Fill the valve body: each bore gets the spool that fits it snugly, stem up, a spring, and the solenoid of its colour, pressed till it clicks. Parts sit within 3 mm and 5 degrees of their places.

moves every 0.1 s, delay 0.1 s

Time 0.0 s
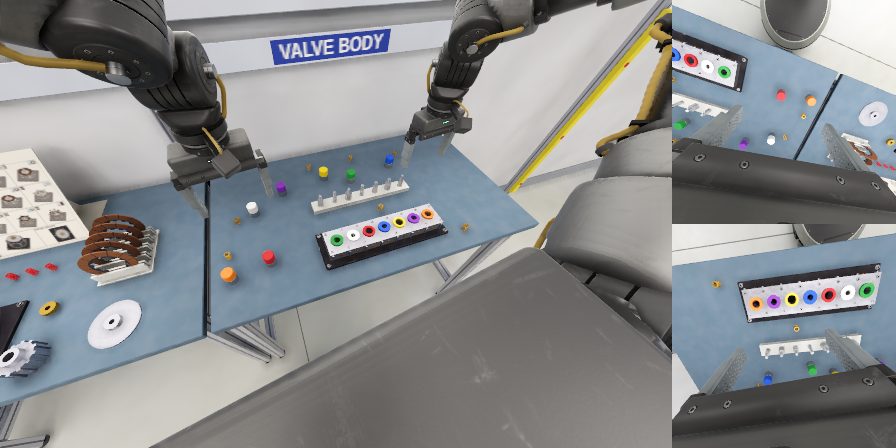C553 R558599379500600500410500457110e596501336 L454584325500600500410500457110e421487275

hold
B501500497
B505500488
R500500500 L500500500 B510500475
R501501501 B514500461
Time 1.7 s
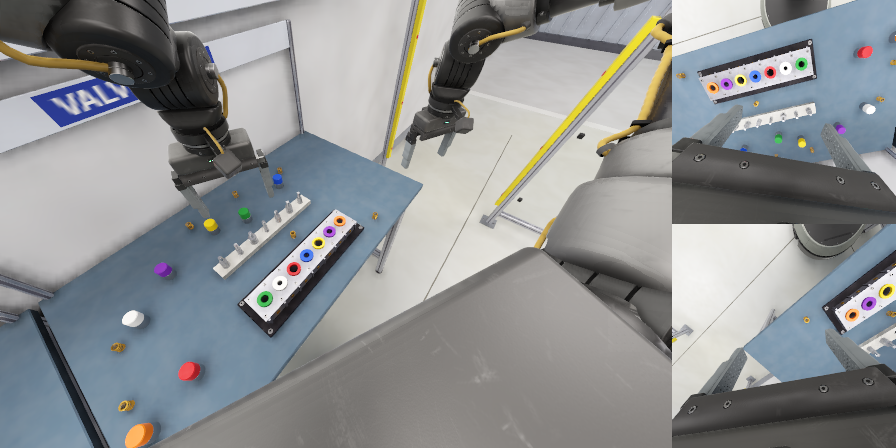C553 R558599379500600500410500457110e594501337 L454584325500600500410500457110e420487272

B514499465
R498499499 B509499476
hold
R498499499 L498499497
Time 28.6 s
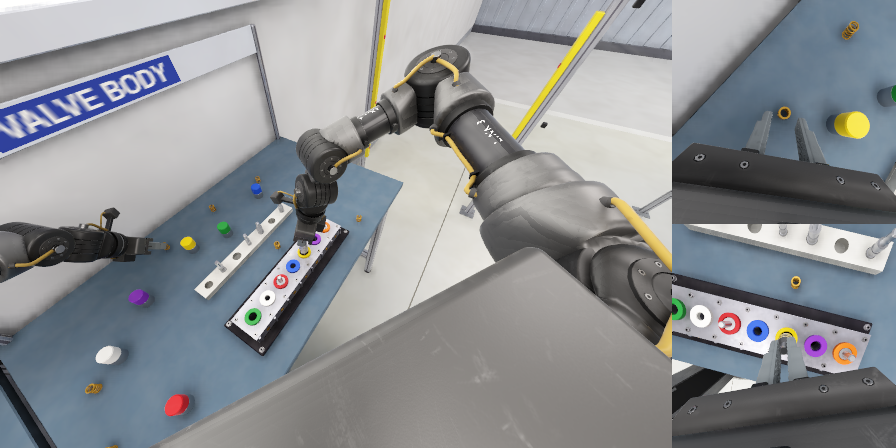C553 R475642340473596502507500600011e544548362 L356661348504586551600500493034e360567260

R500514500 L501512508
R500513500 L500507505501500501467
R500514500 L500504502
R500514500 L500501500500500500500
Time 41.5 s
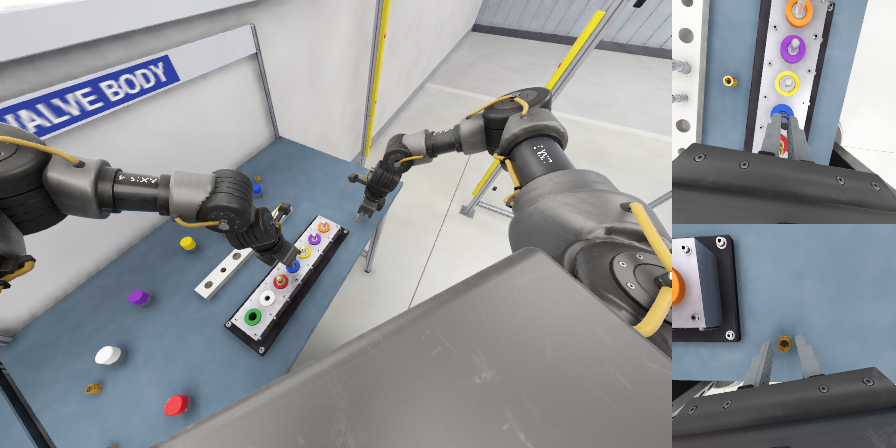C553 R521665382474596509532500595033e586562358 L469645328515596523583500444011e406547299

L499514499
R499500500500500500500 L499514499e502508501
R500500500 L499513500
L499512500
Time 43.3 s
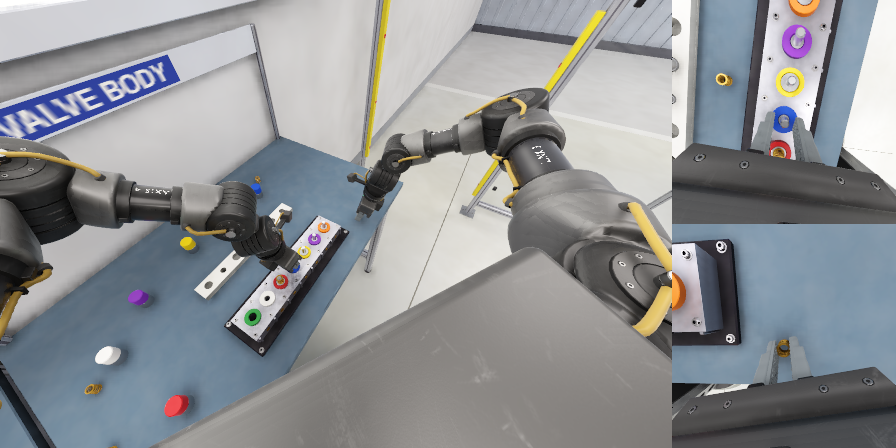C553 R520663382474596509533500594017e586561358 L468649329515596523583500444027e406551299

R472467484 L466478534
R464471481e477482507 L459487540e488494494
R461476479e470484508 L456496542e487495493
R460479478e467486507 L456499543
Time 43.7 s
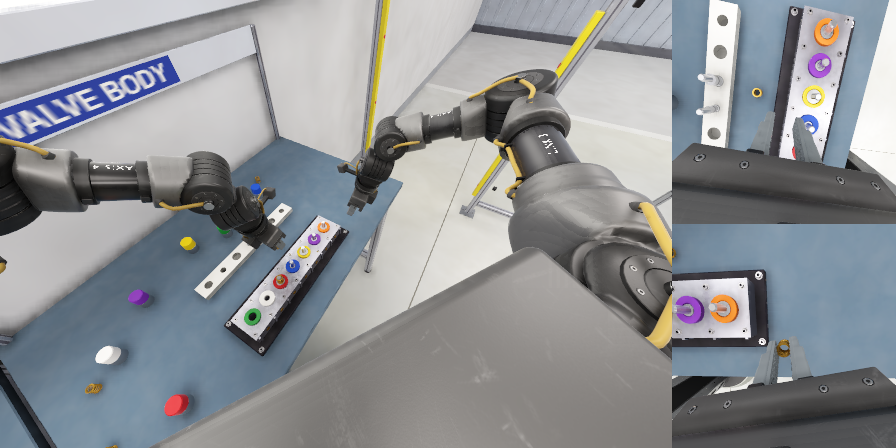C553 R511650377474596509533500594017e582554360 L457641340515596523583500444027e400544297

R461484478e467489506 L458503542
R462489479 L461507539
R469498483 L468512531
R478504487 L478515523
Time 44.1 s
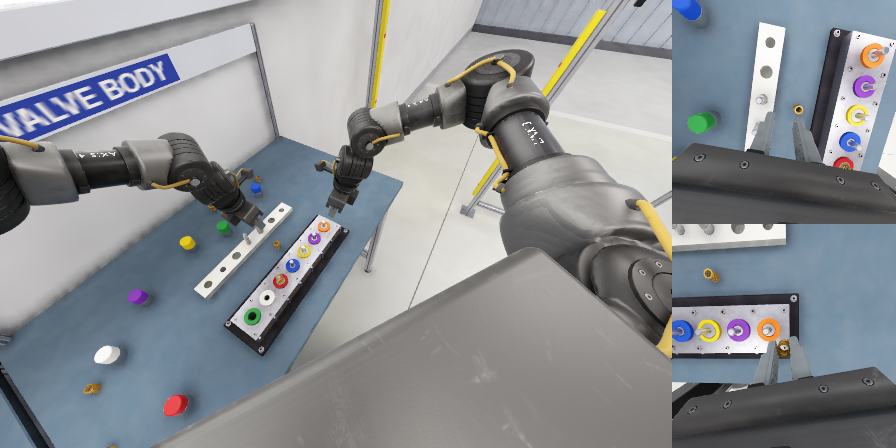C553 R495642368474596509533500594017e568549362 L440641357516596522583500444027e398545296

R489507493 L489513512
R497506498 L497508504
hold
hold
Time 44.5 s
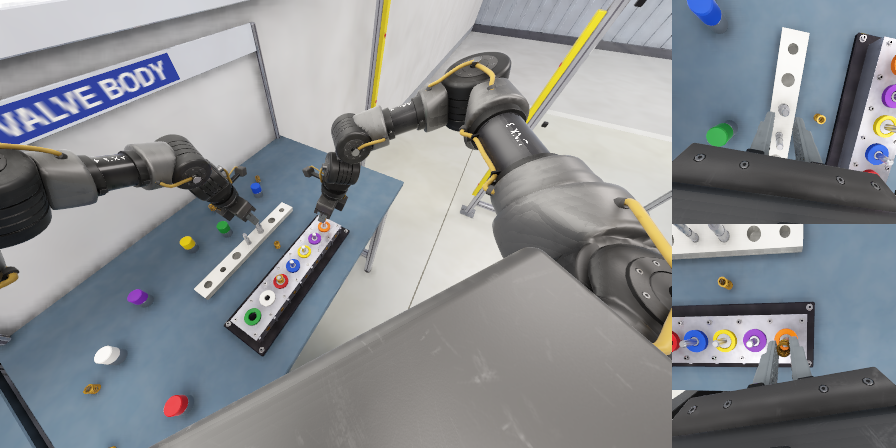C553 R489644364475596509533500594017e562550362 L434645363516596523583500444027e400549296

hold
hold
R499504500 L502508502
R499508499 L504515503
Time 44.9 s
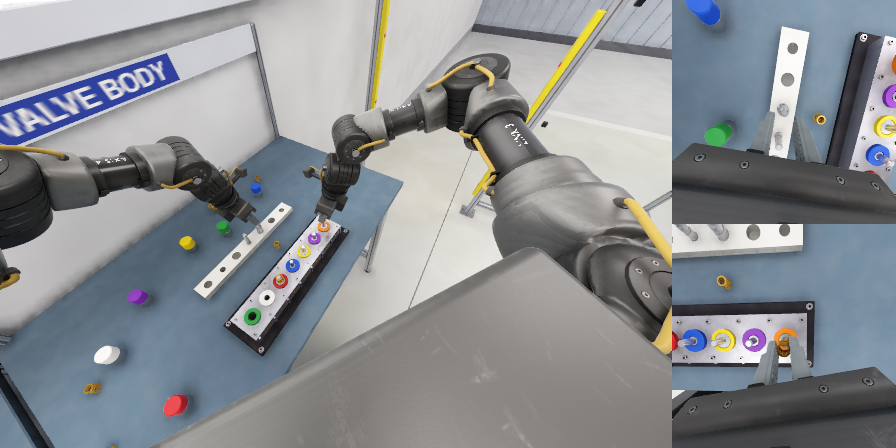C553 R489644364474596509533500594017e562551363 L434646363515596523583500444027e400550297

R500513499 L505520503
R500515500 L503517504
R500517500 L502513503
R500514500 L502508502
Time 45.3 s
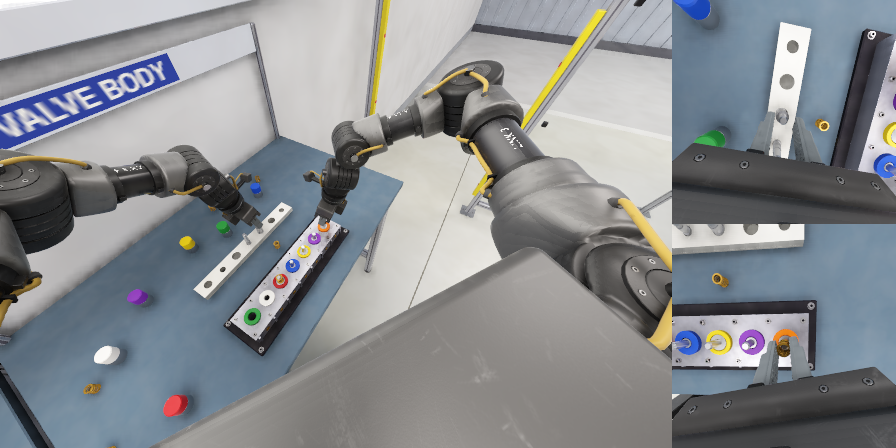C553 R489649364474596509533500594017e561554363 L435652364515596523583500444027e402555298

R500509499
hold
L500500500
L500500500500500500474
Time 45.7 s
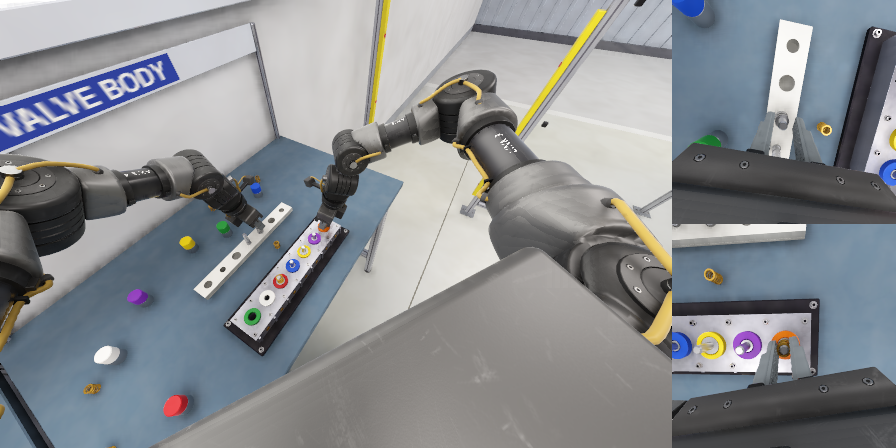C553 R489653364474596509533500594017e561557363 L436655365515596523583500444027e403557298

hold
hold
hold
hold
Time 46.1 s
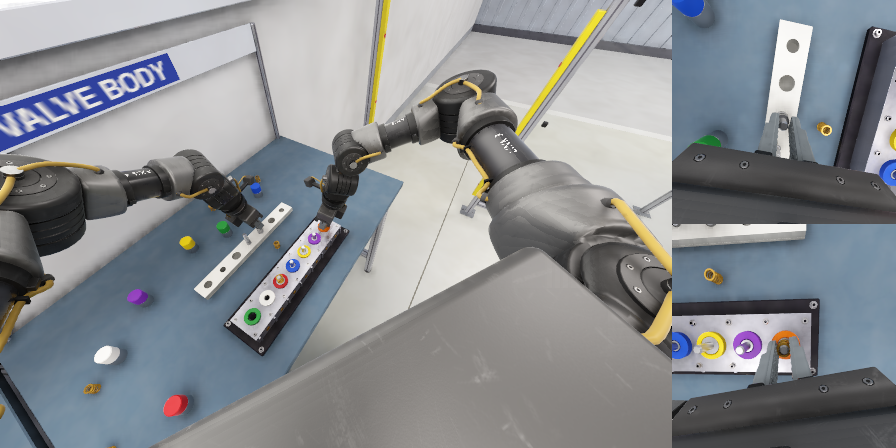C553 R489653364474596509533500594017e561557363 L436655365515596523583500444012e404557299

hold
hold
hold
R500500500500500500517
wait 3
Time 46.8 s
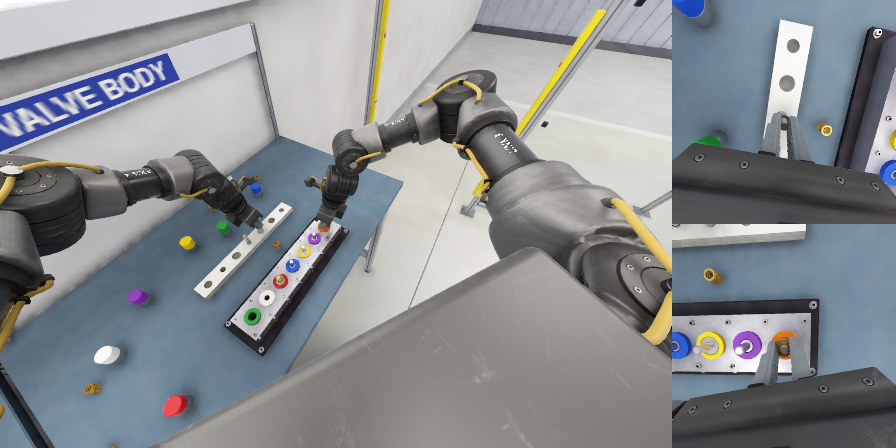C553 R489653364474596509533500594019e561557363 L436655365515596523583500444011e404557299

hold
hold
L500493500
L500481500
L501471491500502500500
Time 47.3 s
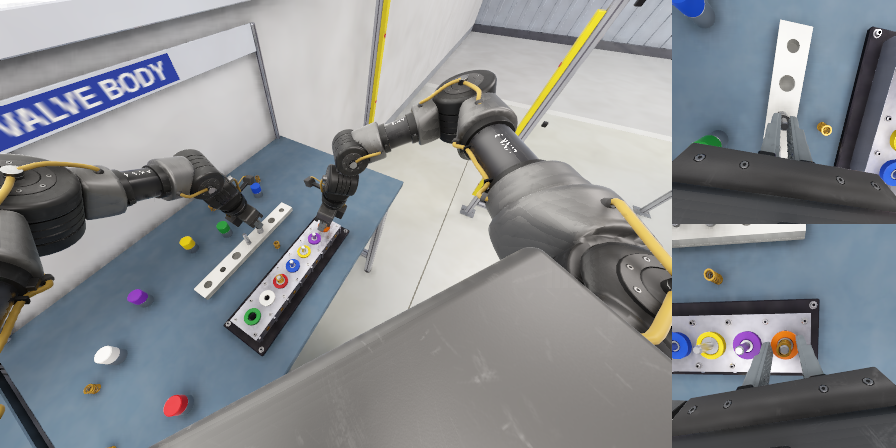C553 R489653364474596509533500594034e561557363 L436654365515596523583500444011e404556298

L504469474500505500500
L506472458500508500500
L507478448499510500500
R500494499 L508484442499512500500
